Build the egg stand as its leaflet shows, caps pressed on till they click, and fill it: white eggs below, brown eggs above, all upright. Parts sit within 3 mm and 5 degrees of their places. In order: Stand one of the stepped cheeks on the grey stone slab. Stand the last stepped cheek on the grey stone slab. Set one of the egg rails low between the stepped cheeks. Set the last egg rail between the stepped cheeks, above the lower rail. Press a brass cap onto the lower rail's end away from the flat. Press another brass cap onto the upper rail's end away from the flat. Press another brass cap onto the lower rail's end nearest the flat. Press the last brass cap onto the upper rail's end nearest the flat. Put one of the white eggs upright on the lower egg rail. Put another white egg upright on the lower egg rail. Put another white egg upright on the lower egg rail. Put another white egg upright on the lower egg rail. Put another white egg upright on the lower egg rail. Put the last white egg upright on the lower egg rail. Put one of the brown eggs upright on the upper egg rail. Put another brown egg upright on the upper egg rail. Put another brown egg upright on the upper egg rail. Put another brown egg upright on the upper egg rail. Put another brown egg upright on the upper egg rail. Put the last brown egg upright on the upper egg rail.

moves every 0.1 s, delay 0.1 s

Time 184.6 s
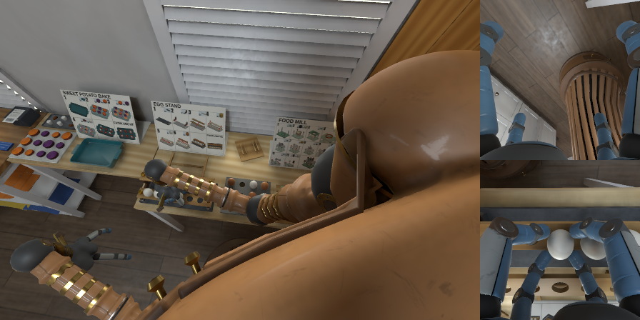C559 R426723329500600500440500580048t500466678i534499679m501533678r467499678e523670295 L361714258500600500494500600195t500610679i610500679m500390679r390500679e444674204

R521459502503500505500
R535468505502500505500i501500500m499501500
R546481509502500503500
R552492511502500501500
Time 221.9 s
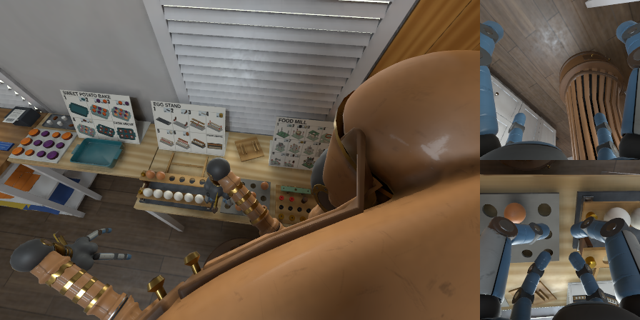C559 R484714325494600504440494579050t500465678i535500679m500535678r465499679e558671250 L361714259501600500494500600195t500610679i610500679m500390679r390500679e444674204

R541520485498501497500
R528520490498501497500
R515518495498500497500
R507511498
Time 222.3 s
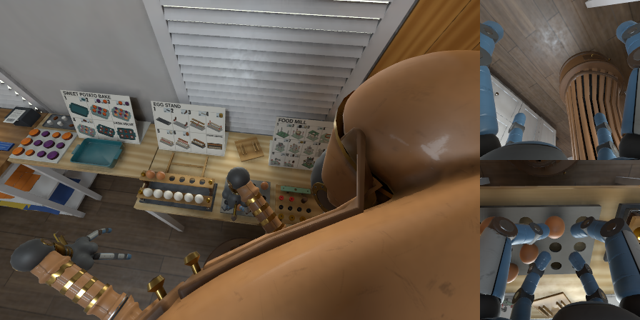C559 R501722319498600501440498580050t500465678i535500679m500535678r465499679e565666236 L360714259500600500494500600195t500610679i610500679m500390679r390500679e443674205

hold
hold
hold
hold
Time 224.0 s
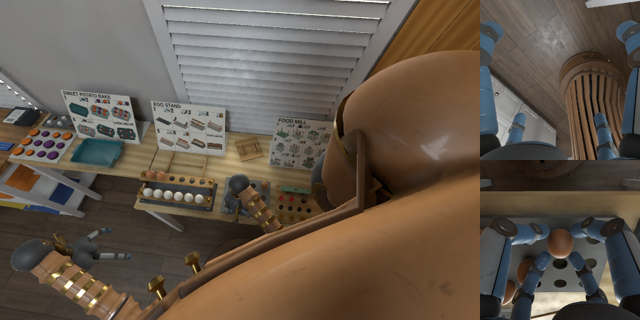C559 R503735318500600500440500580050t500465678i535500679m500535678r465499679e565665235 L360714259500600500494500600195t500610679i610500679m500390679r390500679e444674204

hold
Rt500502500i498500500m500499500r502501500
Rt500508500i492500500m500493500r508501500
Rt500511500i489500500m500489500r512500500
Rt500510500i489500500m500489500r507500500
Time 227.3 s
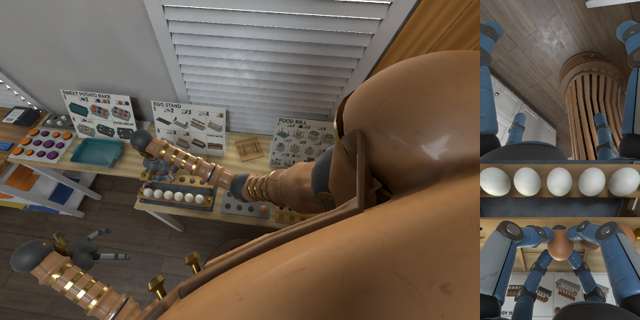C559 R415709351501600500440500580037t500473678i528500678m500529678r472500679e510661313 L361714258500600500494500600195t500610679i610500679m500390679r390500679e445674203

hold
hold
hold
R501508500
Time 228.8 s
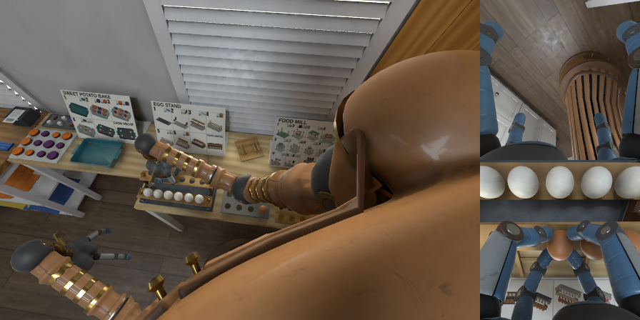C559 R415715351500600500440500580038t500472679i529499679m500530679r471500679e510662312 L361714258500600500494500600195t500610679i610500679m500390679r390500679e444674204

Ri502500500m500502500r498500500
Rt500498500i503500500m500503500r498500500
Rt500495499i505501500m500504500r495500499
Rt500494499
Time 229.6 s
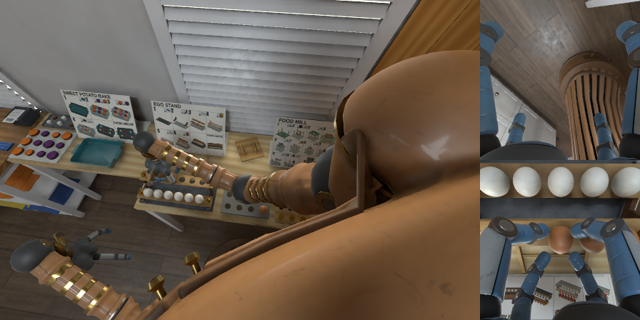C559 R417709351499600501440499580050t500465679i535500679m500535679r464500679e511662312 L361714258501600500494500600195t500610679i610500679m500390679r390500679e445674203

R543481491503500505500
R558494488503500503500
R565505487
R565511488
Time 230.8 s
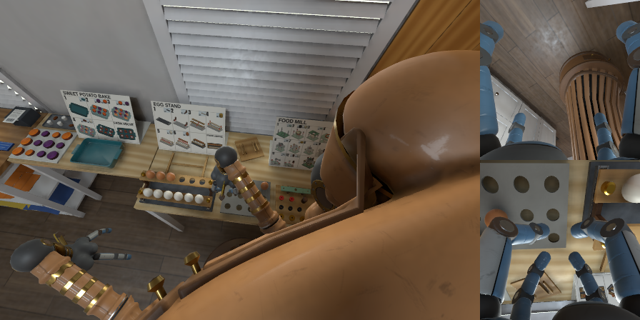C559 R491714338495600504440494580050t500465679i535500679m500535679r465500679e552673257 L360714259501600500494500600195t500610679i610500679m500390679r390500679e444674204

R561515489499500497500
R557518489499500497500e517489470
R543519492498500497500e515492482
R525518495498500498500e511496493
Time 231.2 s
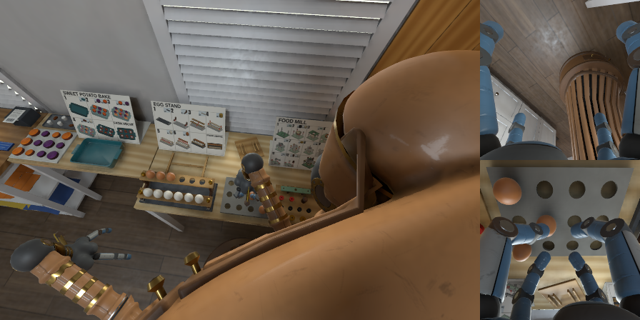C559 R516721333498600502439497579050t500465679i535500679m500535679r465500679e559668240 L360714259501600500494500600195t500610679i610500679m500390679r390500679e444674204

R512512497e508499499
hold
hold
hold
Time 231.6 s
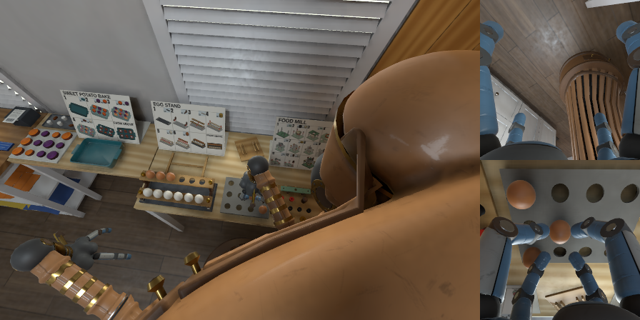C559 R520725332499600500439499579050t500465679i535500679m500535679r465500679e562667238 L360714259500600500494500600195t500610679i610500679m500390679r390500679e443674204

R501508499
R501516500500501500500
R501519500
R501518500500500500500
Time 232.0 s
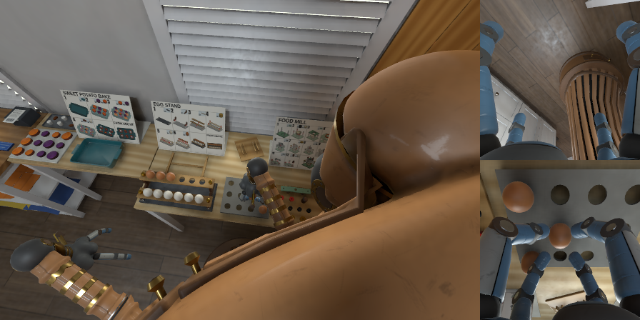C559 R520729333500600500440500580050t500465679i535500679m500535679r465500679e562667238 L360714259500600500494500600195t500610679i610500679m500390679r390500679e443674204

R501515500
R500511499
R500506499
hold
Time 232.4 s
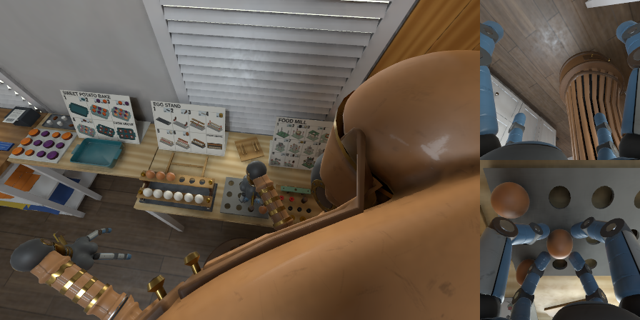C559 R520736332500600500440500580050t500465679i535500679m500535679r465500679e562667238 L360714259500600500494500600195t500610679i610500679m500390679r390500679e443674204

hold
hold
Rt500505500i495500500m500495500r506500500
Rt500511500i489500500m500489500r512500500
Rt500511500i488500500m500488500r512500500
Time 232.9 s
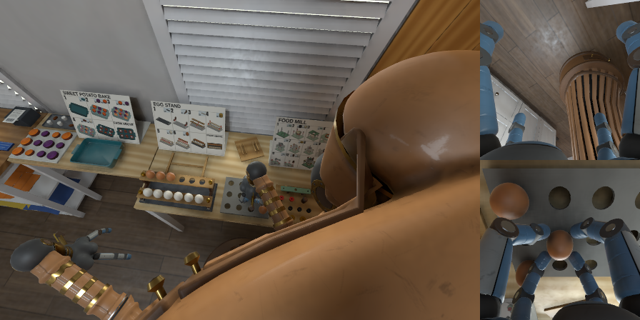C559 R520736332500600500440500580045t500468679i533500679m500533679r467500679e563667238 L360714259500600500494500600195t500610679i610500679m500390679r390500679e443674204

Rt500502499i496500498m500496498r505500498
Rt500504496i494500495m500493495r508500494
Rt500507495i490500493m500489493r512500492
R500495500t500505497i494500497m500493497r507500496
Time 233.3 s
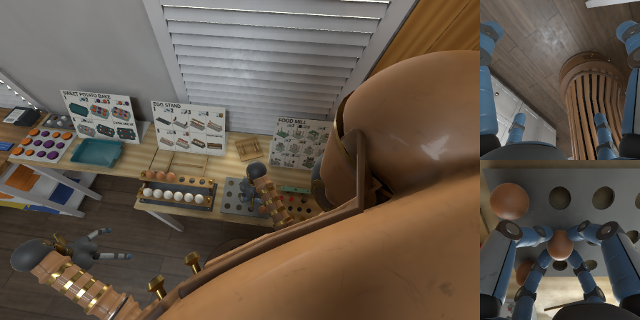C559 R520736332500600500440500580038t500471678i529500678m500529678r471500679e563667238 L360714259500600500494500600195t500610679i610500679m500390679r390500679e443674204

R500486499r507500497
R492479497t500506498i493500497m500492497r509500497
R478477493t500506497i491500496m500491496r510500496
R467478491t500507497m500490495r511500495
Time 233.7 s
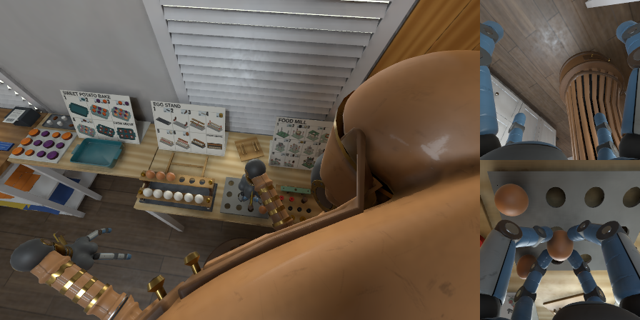C559 R517729332500600500440500580038t500472678i529500678m500529678r471500679e562667238 L360714259500600500494500600195t500610679i610500679m500390679r390500679e443674204

R460480490501500500500
R455482491501500501500r510500495
R454484493
R454485496500500502500
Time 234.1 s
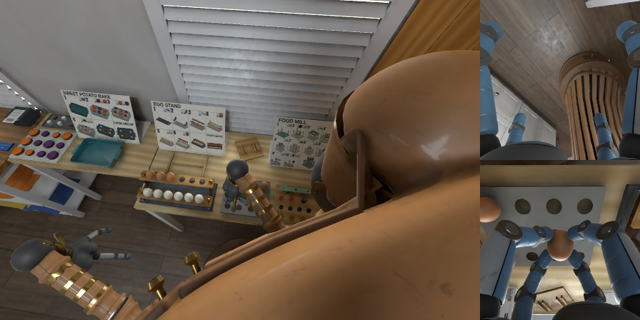C559 R499721328499600502440498580037t500472678i529500678m500529678r472500678e560669243 L360714259500600500494500600195t500610679i610500679m500390679r390500679e444674204

R452487498
R452488502500500502500
R453489506501499503500
R454490508
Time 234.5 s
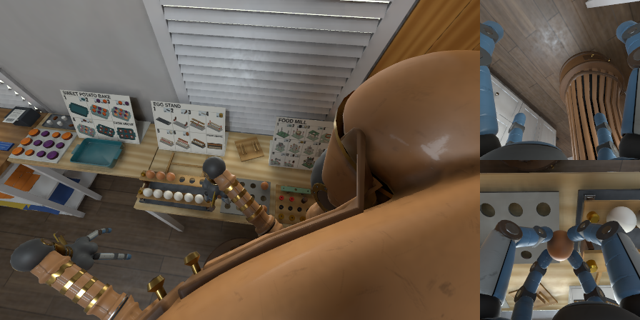C559 R477715328498600503440497580037t500472678i529500678m500529678r472500678e553673256 L360714259500600500494500600195t500610679i610500679m500390679r390500679e444674204

R454489509500500502500
R455489513500500502500
R456490516500500502500i490500496m498490496r510499496
R456491520500500502500
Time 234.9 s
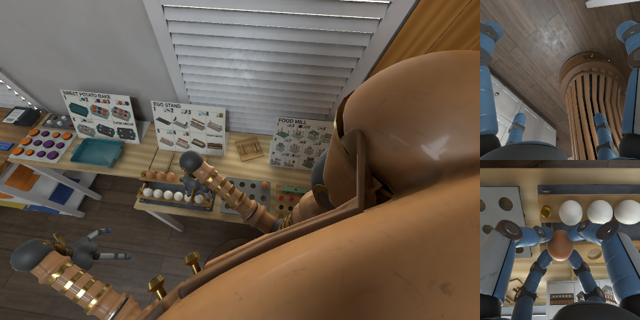C559 R456711333496600503440495580037t500472678i529500678m500529678r472500678e543674274 L361714259500600500494500600195t500610679i610500679m500390679r390500679e444674204

R456490523
R458491524
R461494525499500501500
R468498523498500499500
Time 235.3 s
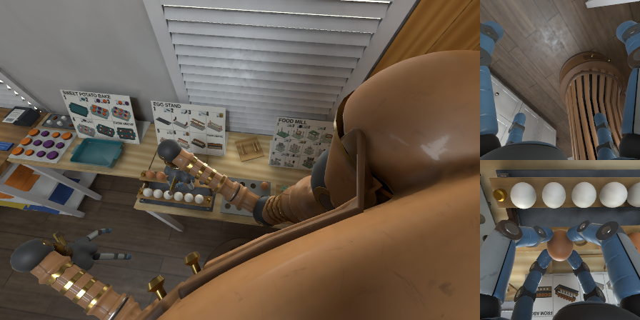C559 R437708343496600503440495580037t500472678i528500678m499529678r471499679e529671294 L361714258500600500494500600195t500610679i610500679m500390679r390500679e444674204

R478502517497500498500
R489504511498500498500
R497501504
R501499500
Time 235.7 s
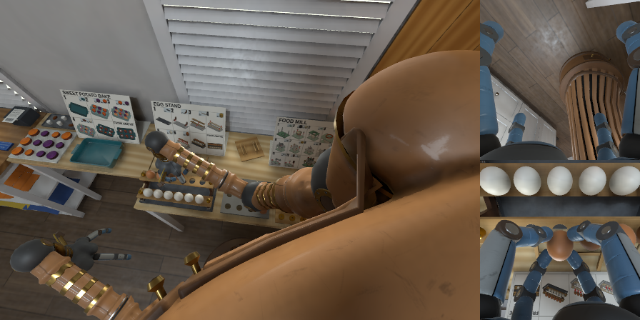C559 R429709349501600500440500580037t500472678i528500678m499529678r471499679e519666306 L361714258500600500494500600195t500610679i610500679m500390679r390500679e445674203

hold
hold
hold
hold
R501500501i491500496m500490496r511501495
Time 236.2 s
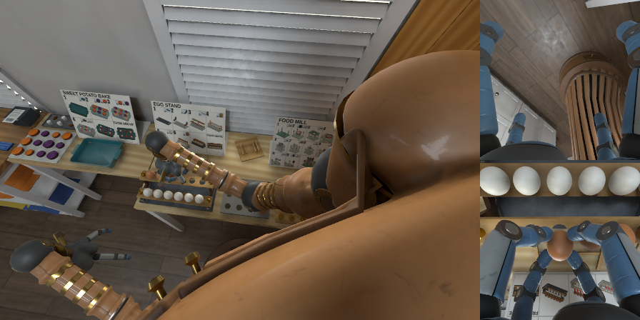C559 R428709350500600500440500580037t500472678i528500678m499529678r471499679e519666306 L361714258500600500494500600195t500610679i610500679m500390679r390500679e444674204

hold
hold
hold
R502507499
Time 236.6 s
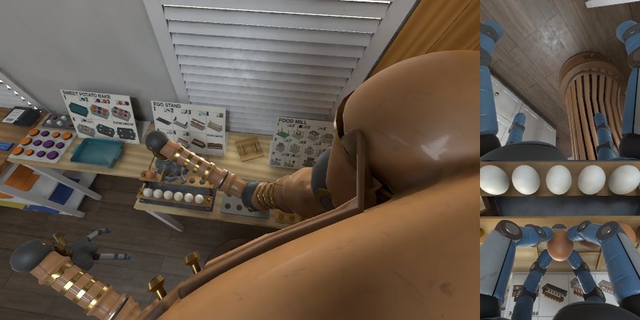C559 R428709350500600500440500580037t500472678i528500678m499529678r472499679e519666306 L361714258500600500494500600195t500610679i610500679m500390679r390500679e444674204

R503515499
R502516499
R501511499
R502505499
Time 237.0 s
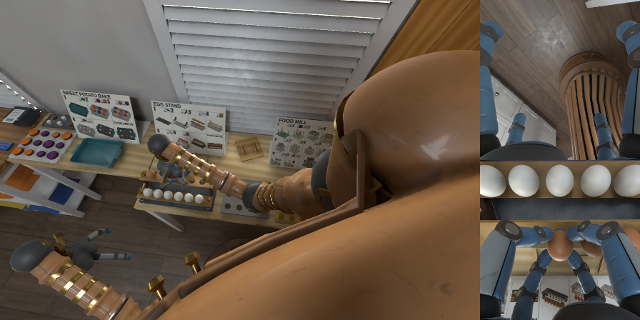C559 R429714350500600500440500580037t500472678i528500678m499529678r472499679e520667305 L361714258500600500494500600195t500610679i610500679m500390679r390500679e444674204

R502502500
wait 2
R501502500t500503498i496500498m500495498r505500498
Rt500501500i499500500m500499500r501500500
Rt500499500i501500500m500501500r499500500
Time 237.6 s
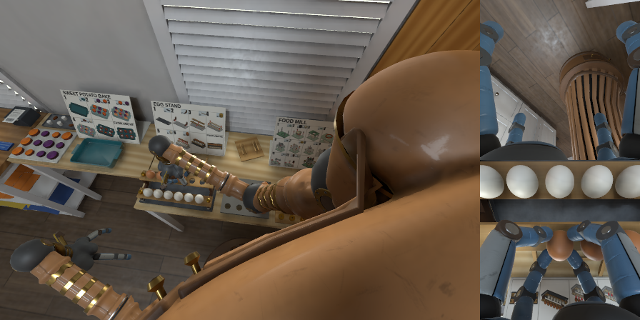C559 R429715350500600500440500580038t500471678i529500678m500528678r471499678e520667305 L361714258500600500494500600195t500610679i610500679m500390679r390500679e444674204

Rt500499500i501500500m500502500r498500500
R501502499t500498500i502500500m500503500r498500500
Rt500498500i503500500m500503500r497500500
Rt500497500i503500500m500503500r497500500
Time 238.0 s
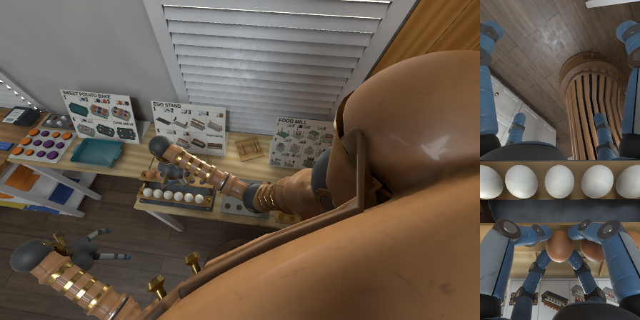C559 R429716350500600500440500580043t500469679i531500678m500531678r469499679e520667305 L361714258500600500494500600195t500610679i610500679m500390679r390500679e444674204

hold
R502498499i502500500m500502500r498501500
Rt500499500r498501500
Rt500499500m500502500
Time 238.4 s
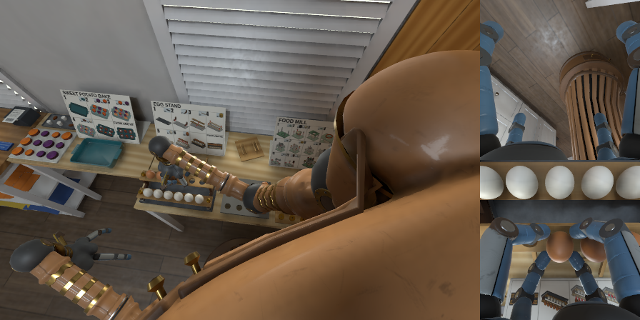C559 R429716349500600500440500580048t500466678i534500678m500534678r466499679e520667304 L361714258500600500494500600195t500610679i610500679m500390679r390500679e444674204

hold
hold
R501487500i501500500
R503475499500500501500
R511469496502500503500
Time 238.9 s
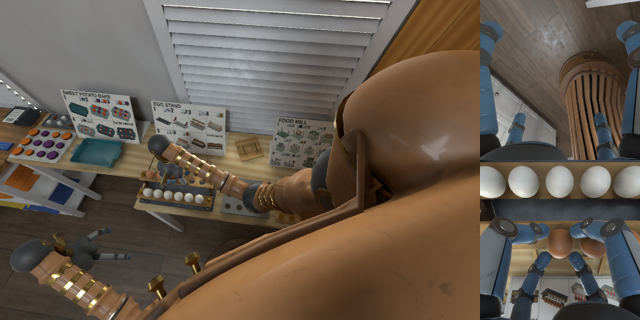C559 R429712349499600500440499580050t500465679i535500678m500535678r465500679e520667305 L361714258500600500494500600195t500610679i610500679m500390679r390500679e444674204

R521470492503500505500
R536479486504500506500
R549491482505500506500
R555501480503500504500
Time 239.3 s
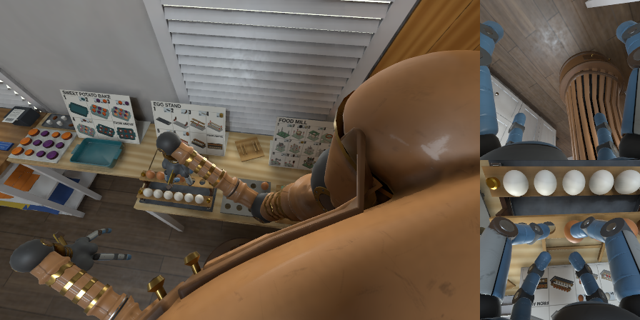C559 R440701345491599506440490580050t500465678i535500678m500535678r465500679e528670297 L361714258501600500494500600195t500610679i610500679m500390679r390500679e444674203

R557506481501500501500
R558511482
R558514482500500497500
R558514482500500496500
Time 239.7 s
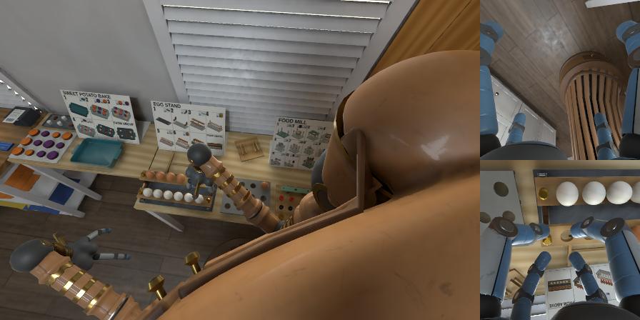C559 R464704337488599508440487579050t500465678i535500678m500535678r465500679e544674272 L361714258501600500494500600195t500610679i610500679m500390679r390500679e444674204

R558514482499500496500
R557515481498500496500e522489452
R556516481498501496500
R557515481498501496500
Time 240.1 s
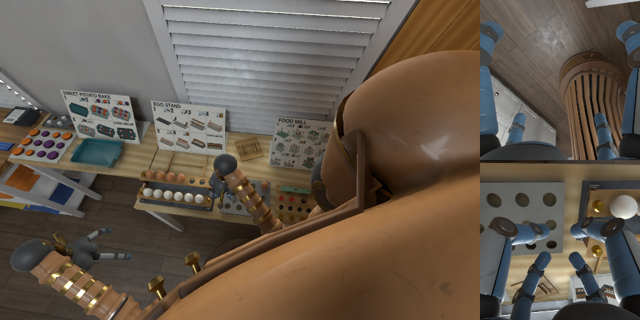C559 R488711329492600505440491579050t500465678i535500678m500535678r465500679e555671250 L360714259501600500494500600195t500610679i610500679m500390679r390500679e444674204

R557514482498500496500
R557514482499500496500
R555516481499500496500e525481466
R552516482499500497500e525481470
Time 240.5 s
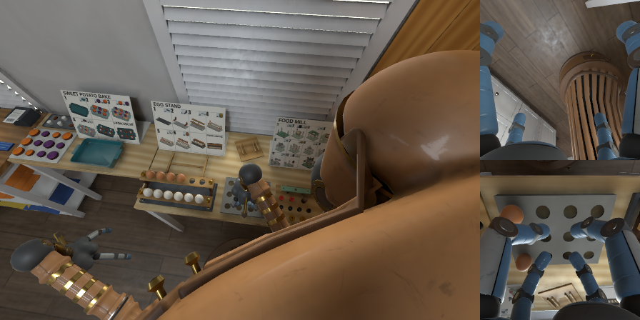C559 R513717321497600503440496580050t500465679i535500678m500535678r465500679e564664231 L360714259501600500494500600195t500610679i610500679m500390679r390500679e444674204

R549516485499500498500
R538514488498500499500
R524511492
R512507496499500499500
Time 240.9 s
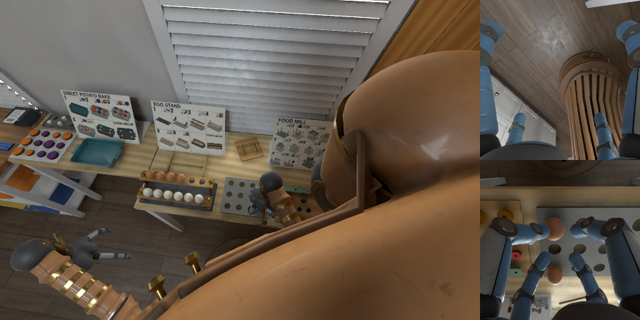C559 R531724315499600500439499580050t500465679i535500678m500535678r465500679e572656220 L360714259500600500494500600195t500610679i610500679m500390679r390500679e443674205

hold
hold
hold
hold
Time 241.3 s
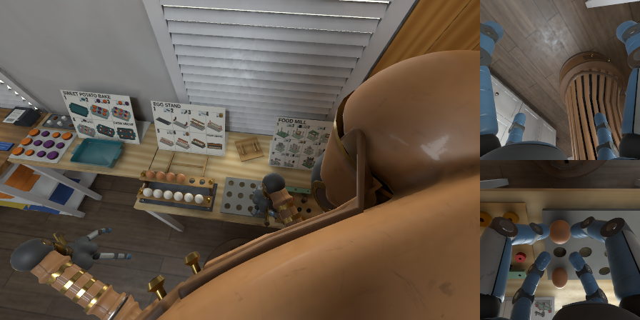C559 R533725314499600500439500580050t500465679i535500678m500535678r465500679e573655218 L360714259500600500494500600195t500610679i610500679m500390679r390500679e443674205

hold
R500501499
hold
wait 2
R501507500
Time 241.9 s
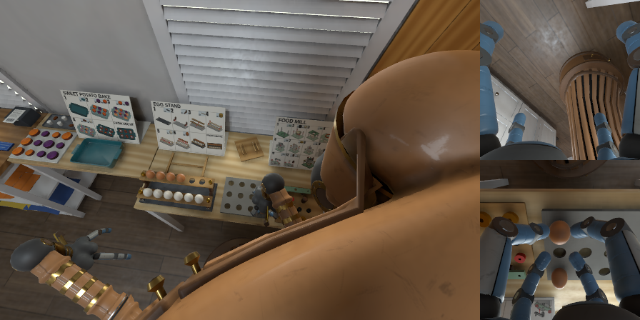C559 R533725314500600500439500580050t500465679i535500678m500535678r465500679e573655218 L360714259500600500494500600195t500610679i610500679m500390679r390500679e443674205

R502515500
R502518500
R501518499
R501515499
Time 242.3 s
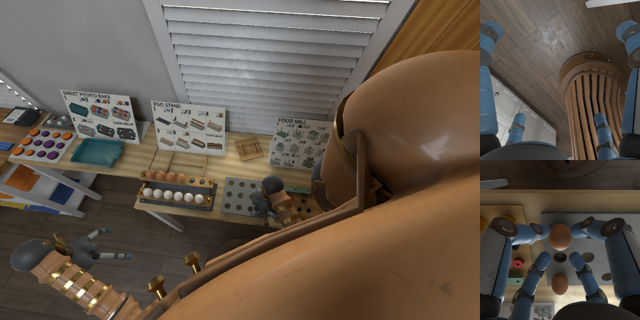C559 R533731314500600500439500580050t500465679i535500678m500535678r465500679e573655219 L360714259500600500494500600195t500610679i610500679m500390679r390500679e443674205

R501511500
hold
R501501499
hold
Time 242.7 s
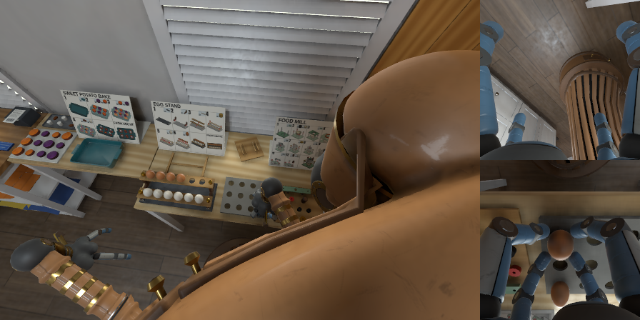C559 R533736314500600500439500580050t500465679i535500678m500535678r465500679e573655219 L360714259500600500494500600195t500610679i610500679m500390679r390500679e443674205

hold
Rt500502500i498500500m500499500r502500500
Rt500508500i493500500m500493500r508500500
Rt500511500i489500500m500489500r511500500
Rt500507500i490500500m500489500r510500500
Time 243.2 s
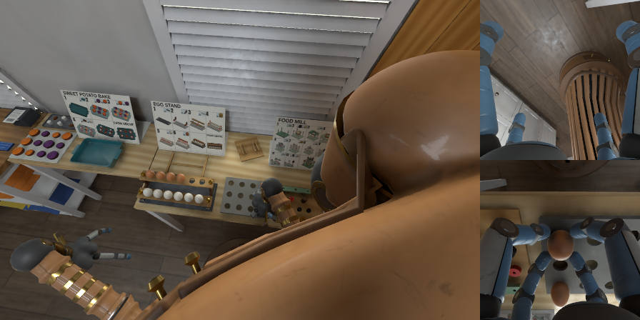C559 R533736314499600500439500580046t500468679i533500678m500534678r467500679e573655219 L360714259500600500494500600195t500610679i610500679m500390679r390500679e443674205

Rt500500499i500501500m500499500r501500500
Rt500503498i496501497m500495497r505500497
Rt500507496i491501494m500491494r510500494
Rt500508496i488500494m500488493r512500493
